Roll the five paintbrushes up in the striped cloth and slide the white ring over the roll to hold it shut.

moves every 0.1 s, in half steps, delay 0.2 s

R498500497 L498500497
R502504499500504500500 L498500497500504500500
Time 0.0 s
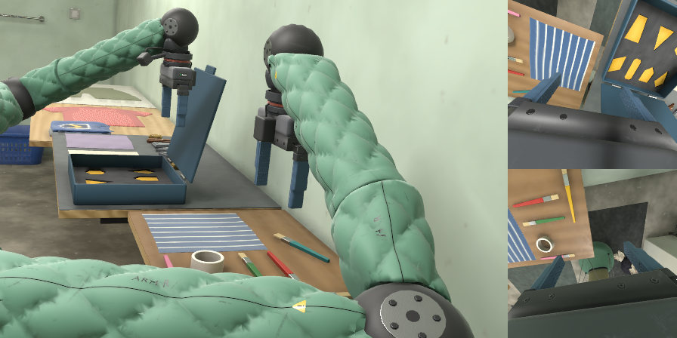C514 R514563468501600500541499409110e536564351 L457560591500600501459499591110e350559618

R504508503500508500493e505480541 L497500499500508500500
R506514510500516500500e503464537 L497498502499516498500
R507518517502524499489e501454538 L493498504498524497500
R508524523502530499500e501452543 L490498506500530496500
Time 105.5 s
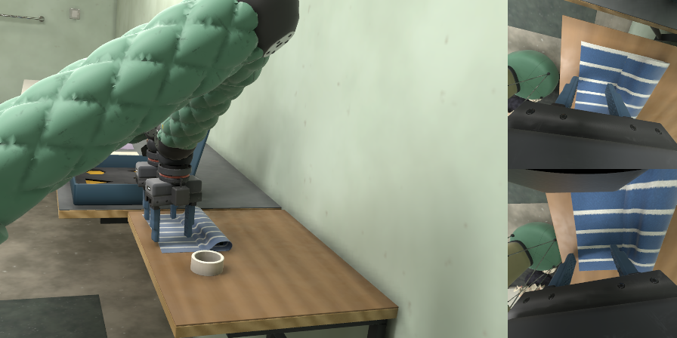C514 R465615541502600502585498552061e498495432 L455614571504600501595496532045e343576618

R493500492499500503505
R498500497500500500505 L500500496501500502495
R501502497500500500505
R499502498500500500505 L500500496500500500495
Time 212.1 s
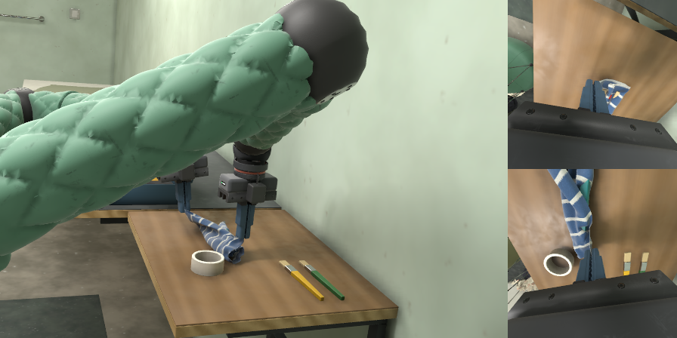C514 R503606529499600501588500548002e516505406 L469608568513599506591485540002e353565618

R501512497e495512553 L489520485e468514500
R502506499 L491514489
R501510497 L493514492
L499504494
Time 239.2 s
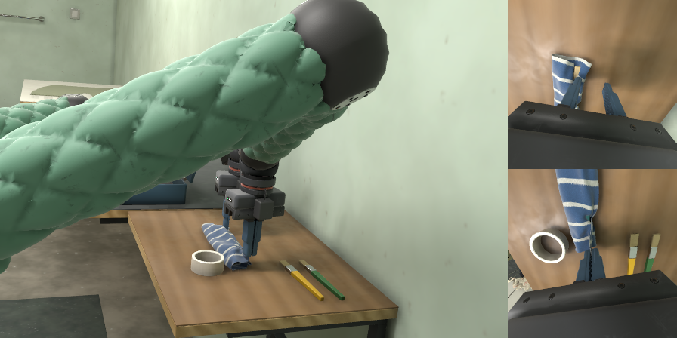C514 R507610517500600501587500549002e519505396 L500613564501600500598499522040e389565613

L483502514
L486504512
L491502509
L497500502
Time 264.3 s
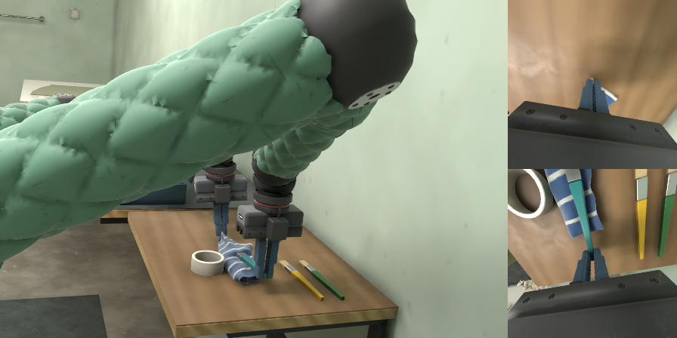C514 R514610494500600501594500535008e519502374 L492614554511599502598489517002e382565615

hold
hold
L501500497
hold
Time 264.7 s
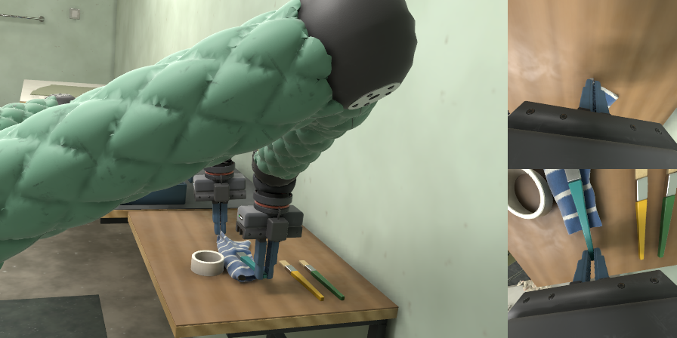C514 R514610494500600501594500535008e520502375 L492614555511599502598489517002e381566615

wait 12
L498500501
L497500504
L495500507
L494500510
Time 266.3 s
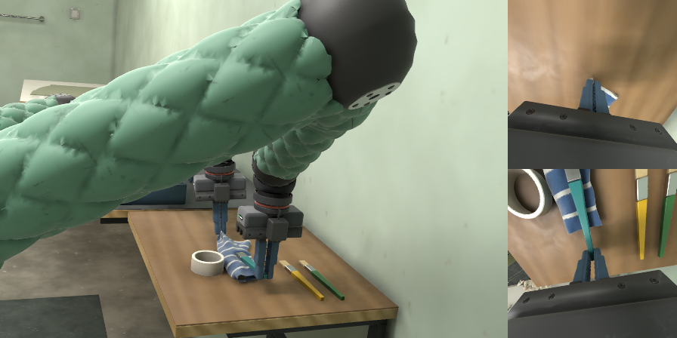C514 R514611494500600501594500535008e519502375 L492614555511599502598489517002e381566615

L493500513
L493500516e463506507
L494502517e462504505
Re499506544 L495502516
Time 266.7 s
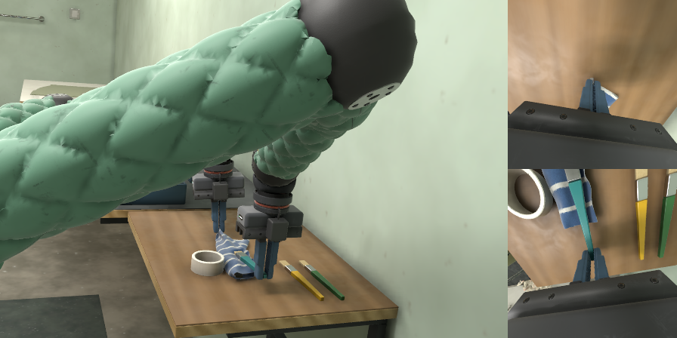C514 R514611494500600501594500535008e520502375 L491614558511599502598489517002e378566616

L494502515
L494496517
L492502518500498500500
L492498518
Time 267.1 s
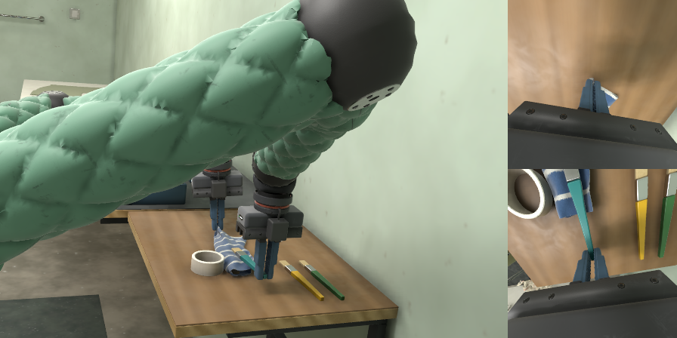C514 R514610494500600502594500535008e519502374 L490614562511599502598489517002e375564616

L491498521500496500500
L492500523500494500500
L493502524501494502500
L493502524501496502500
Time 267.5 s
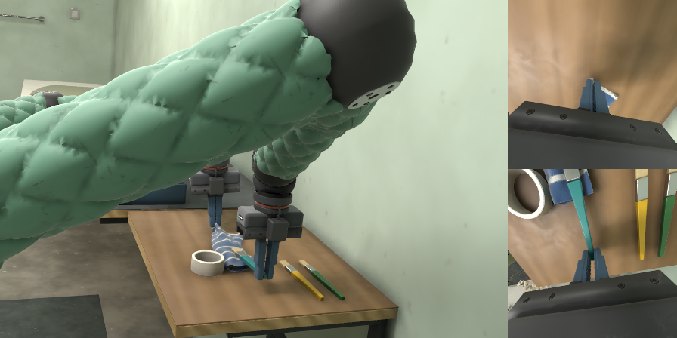C514 R514611494500600501594500535008e519502375 L488614566511599502598489518002e371565617

L493500524500496500500
L491500525502494499500
L490500524502494499500
L492500523500494500500
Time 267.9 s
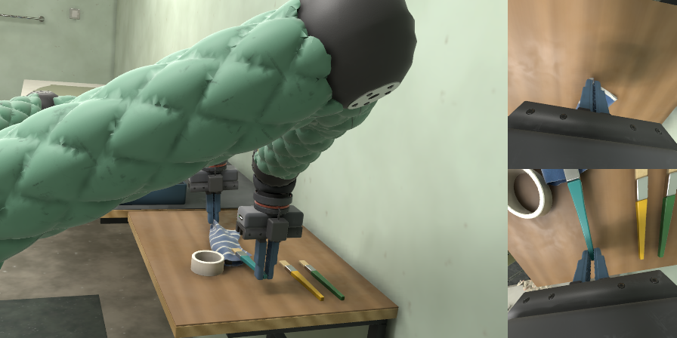C514 R514611494500600501594500535008e519502375 L486614573511599502597489522002e368565618

L492500523500494500500
L493500524500494500500
L493498524500494500500
L495498519500496500500
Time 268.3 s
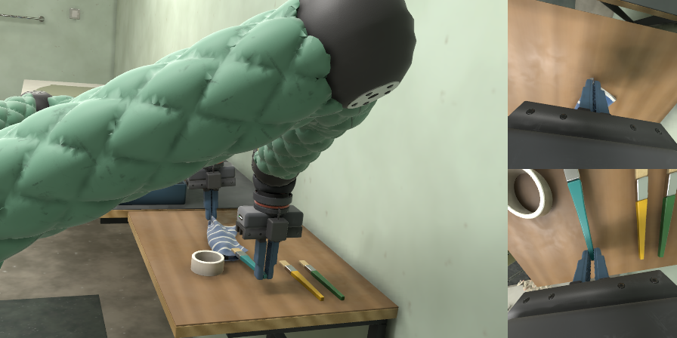C514 R514611494500600501594500535008e519502375 L485614579511599503596489527002e364566618

L495498512
L497498506500498500500
hold
hold
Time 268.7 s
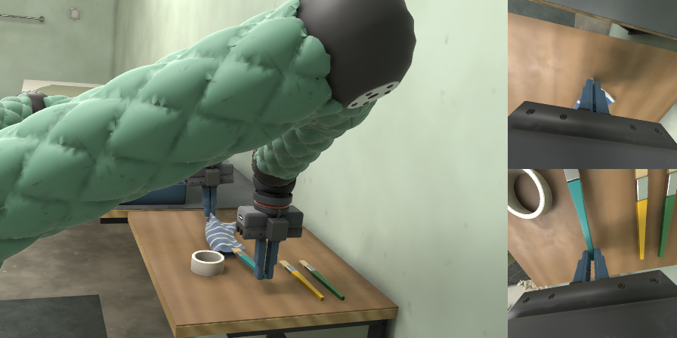C514 R514611494500600501594500535008e519502374 L483614584511599503595489529002e361566618

hold
R506502494500498500508
R511502491
R522502490
R528504489
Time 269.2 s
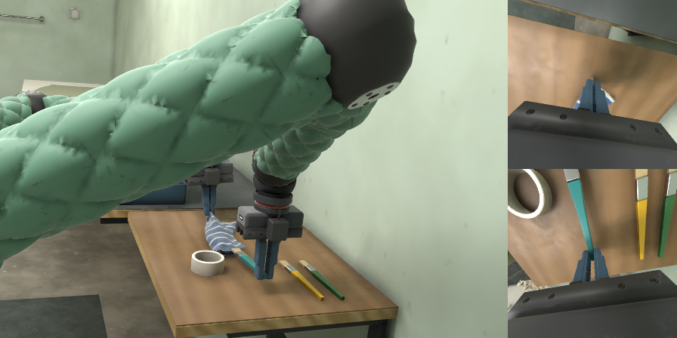C514 R514611494500600501594500535008e520502374 L483614584511599503595489530002e361566618

R534506488
R534506488
R535504485502498499500
R535504485
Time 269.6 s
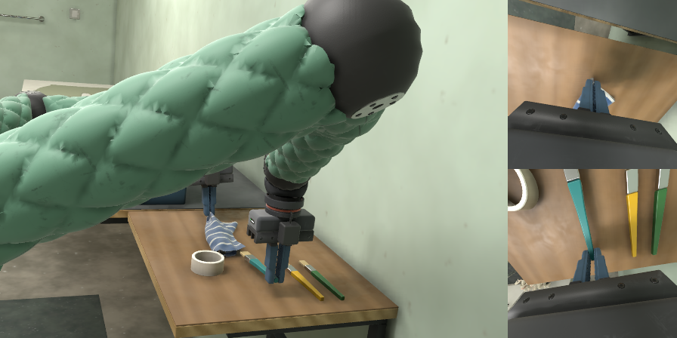C514 R520611492500600501593500536009e521504372 L483614584511599503595489530002e361566618

R530506488
R526508493
R519508494
R515510494
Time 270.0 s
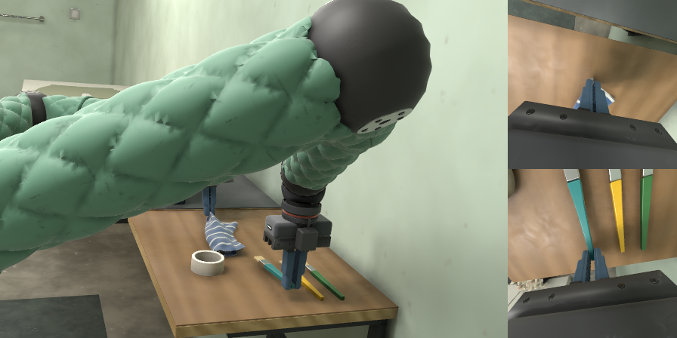C514 R527612489500600502593500537009e522507369 L483614584511599503595489530002e360566618

R510512494
R507514496
R505514497
R505512497
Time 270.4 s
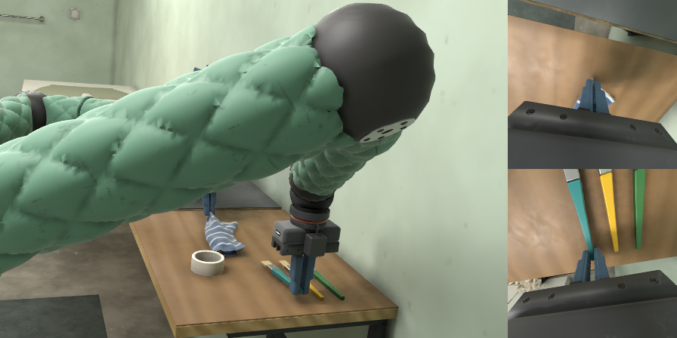C514 R530614489500600502593499537009e523509368 L483614584511599503595489530002e360566618

R505508497500500500508
hold
R503502496
hold
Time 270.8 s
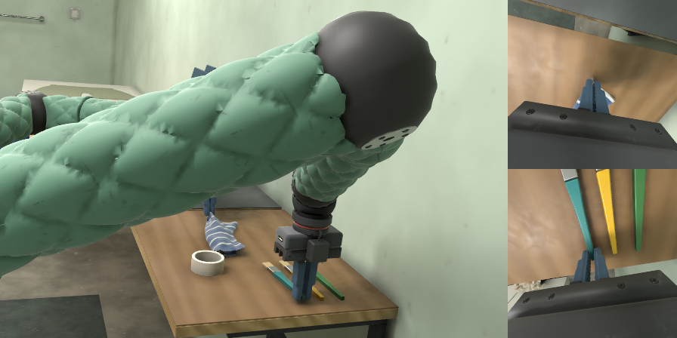C514 R532617489500600502593499537009e524510369 L483614584511599503595489530002e360566618

hold
hold
R498502497500500500517
hold
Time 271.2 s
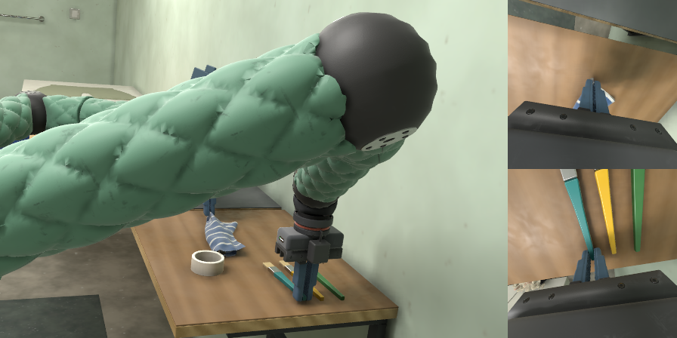C514 R532617489500600502593499537009e524510369 L483614584511599503595489530002e360566618

hold
R501500497
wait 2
R500494496
R499484498
R495472503
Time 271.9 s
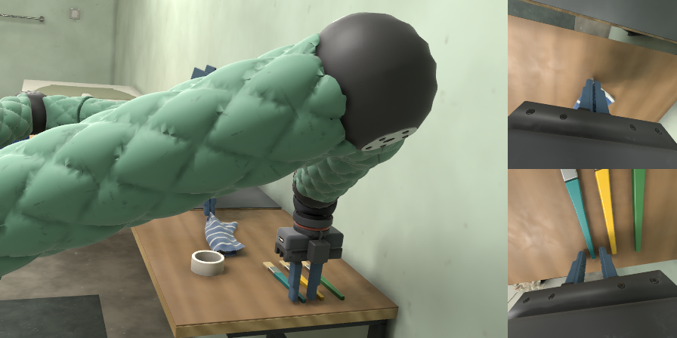C514 R532617489500600502593500537026e524510369 L483614584511599503595489530002e360566618

R491464512500500500503
R482466529500498500500
R473478545500498500505
R461488561500498500500e490490609
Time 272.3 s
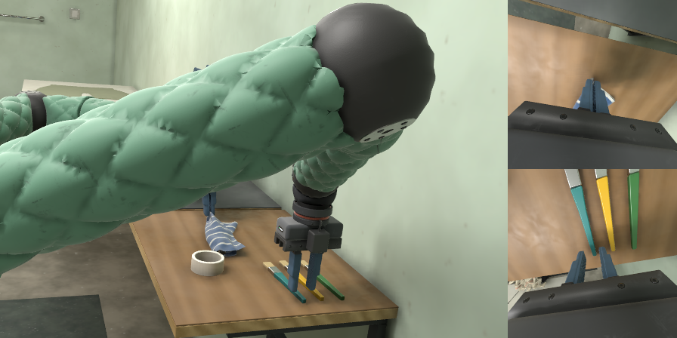C514 R531611490500600502593500537026e523508369 L483614584511599503595489530002e360566618

R455494571500496500503
R453496572
R451496573500498500503
R450494574
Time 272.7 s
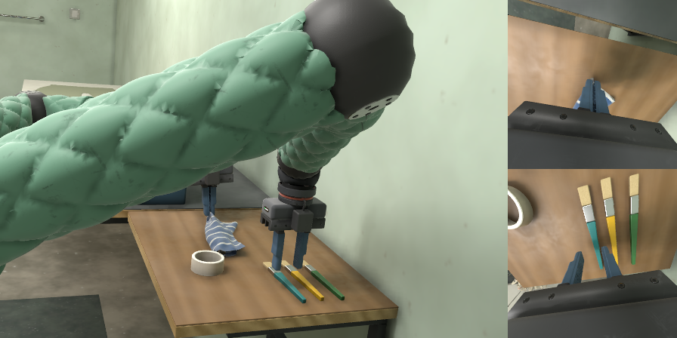C514 R525608501500600501592500539034e521505381 L483614584511599503595489530002e360566618

R452494575502496499500
R457494570
R462494563500498500503
R472496543500498500500
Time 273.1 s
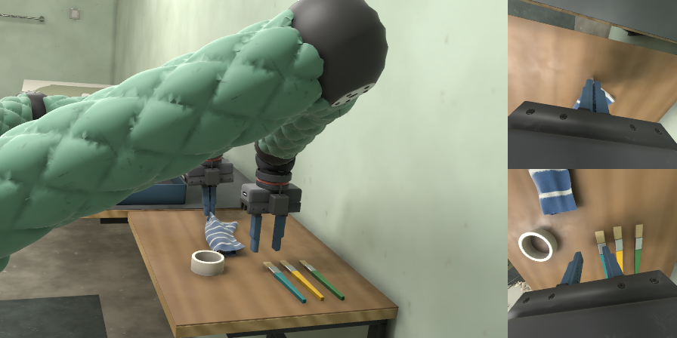C514 R514607519500600501591500541037e518504397 L483614584511599503595489530002e361566618

R481498527
R490500510 L500500496
R497500502
hold
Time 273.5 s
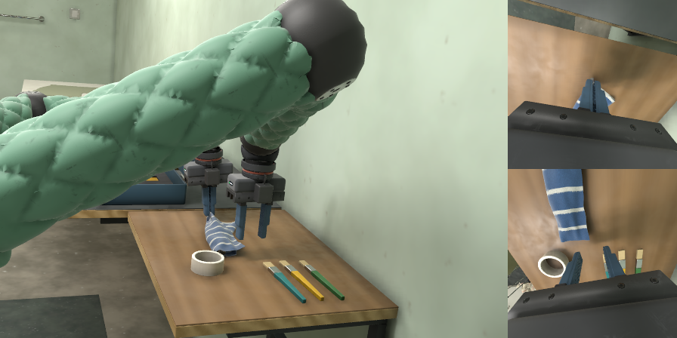C514 R507606530500600501591500542040e516504408 L483614584511599503595489530002e361566618

hold
hold
R498508501500500500503
R494516506500500500496
R492524511
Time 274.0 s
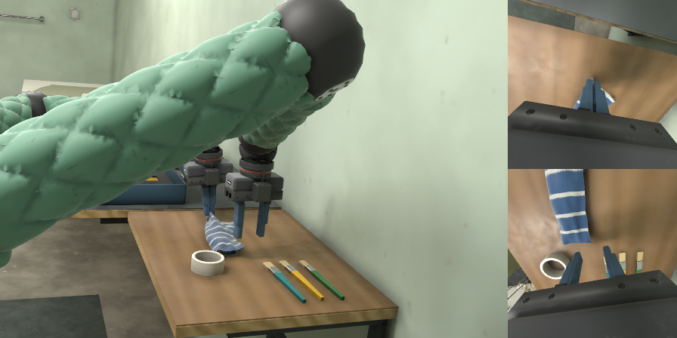C514 R507606531500600501591500542040e515504408 L483614584511599503595489530002e361566618

R490528515502500499496
R492528514502500499496
R495524507500500500496
R498520501
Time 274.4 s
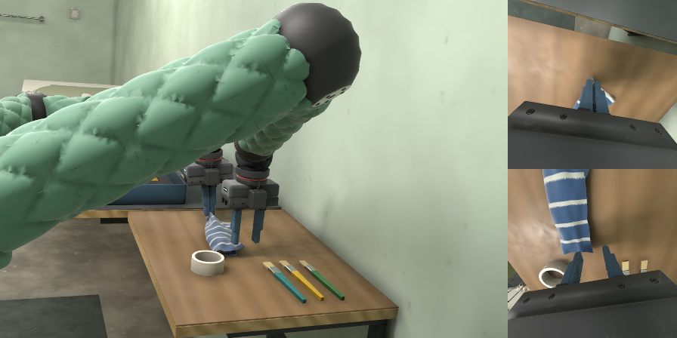C514 R505611534500600501591499542039e515507412 L483614584511599503595489530002e361566618

R501516497
R501516497500500500497
R501514497
R499510498
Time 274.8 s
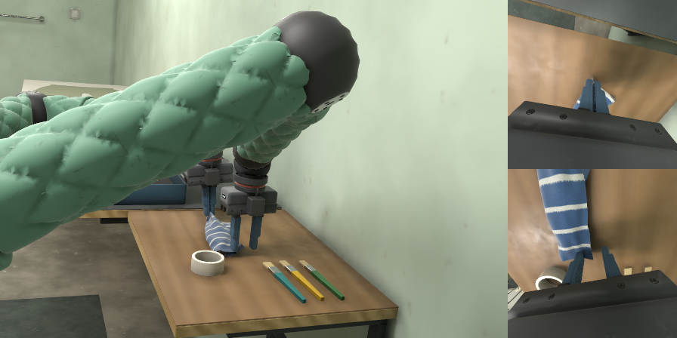C514 R505615535500600501591500542030e516509415 L483614584511599503595489530002e361566618

R499506498502500499496
hold
R500500496500500500496
R497500495
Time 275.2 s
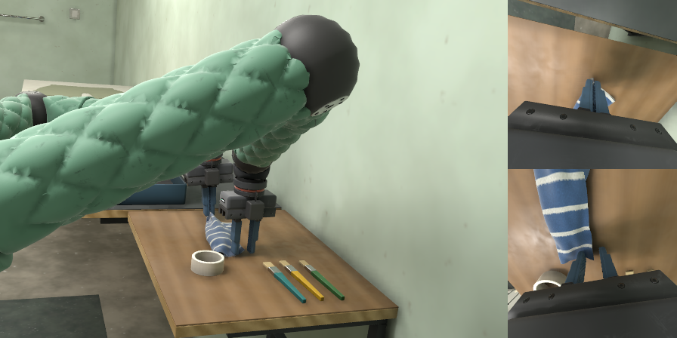C514 R504617536500600501591499542026e516510415 L483614584511599503595489530002e361566618

R497502495500500500495
R495502496
R494500494500500500496
hold
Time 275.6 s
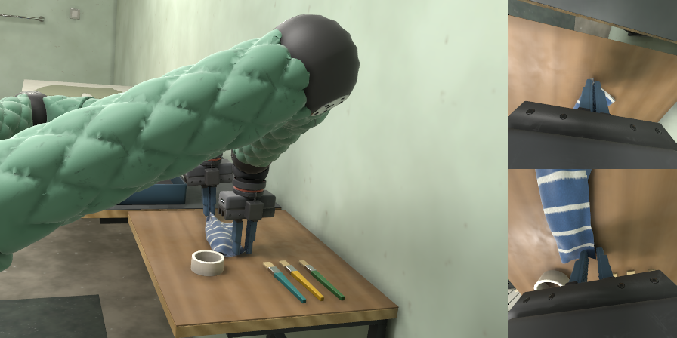C514 R504617535500600501591500542017e516510415 L483614584511599503595489530002e361566618

R497500495500500500496
R497502495
R496502493500500500497
R496500493
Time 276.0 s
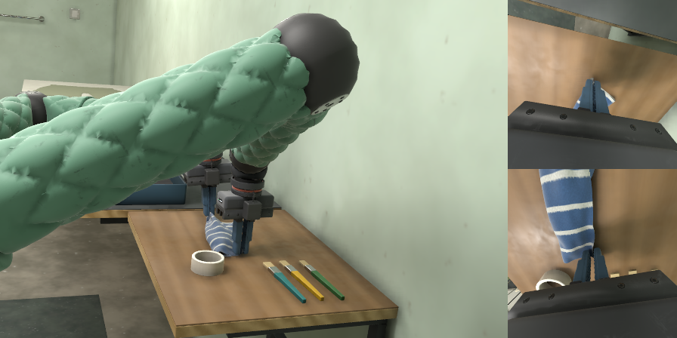C514 R503617535500600501591500542008e516509415 L483614584511599503595489530002e361566618

R497500495500500500505
R497502495
R498502497500500500497
R498502497
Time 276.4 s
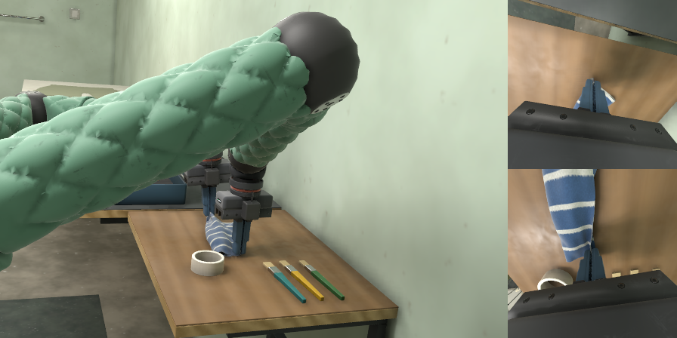C514 R502617534500600501591500542002e516509415 L483614584511599503595489530002e361566618

R498500497
hold
R500500496502500499505
hold
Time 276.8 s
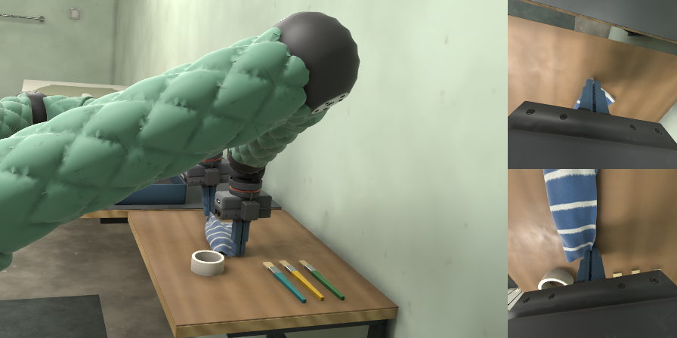C514 R502617534500600501591500542001e516509415 L483614584511599503595489530002e361566618

hold
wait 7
R499498498 L501496497
R499492498 L501492497499500503500
R498486497 L500488496498498505500
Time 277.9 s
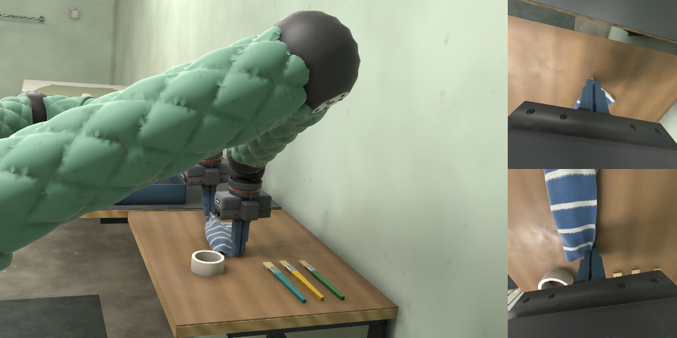C514 R502617534500600502591499542002e516509414 L483614584511599503595489530002e361566618

R499480494 L499484494498498505500
R499478494 L500480496498498505500
R497476495 L500478496498500508500
R495476496 L500478496498500508500
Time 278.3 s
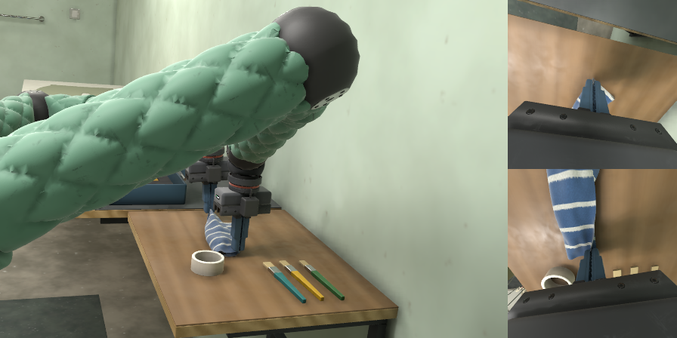C514 R502614534500600502591499542002e515507413 L483611584508600503595492531002e362565618

R497476495 L503480496498498505500
R498476497 L503478496498498505500
R501476497 L503478498
R503476498 L503478498499500503500
